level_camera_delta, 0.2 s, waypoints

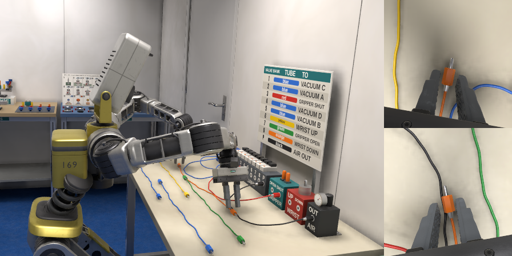R 164 488 1221, 13 93 -35, -94 1 -33, 23. L -29 489 1710, -6 93 38, 99 1 13, 23. Base. Camera 521, 1 19 98, 100 -6 0

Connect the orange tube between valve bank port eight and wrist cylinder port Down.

R500510500500500500500 L500512500500500500500 B500500500
